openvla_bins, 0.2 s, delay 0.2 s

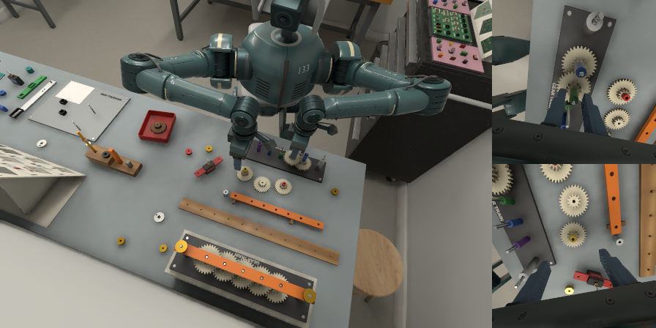R -12 -26 789, -6 50 87, -33 81 -49, 77. L 170 -45 852, -5 50 86, -33 81 -49, 26. Base. Camera 785, 5 -50 -86

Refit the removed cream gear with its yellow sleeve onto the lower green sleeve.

132 140 144 128 128 128 178 149 133 112 128 128 128 60 128 128 128
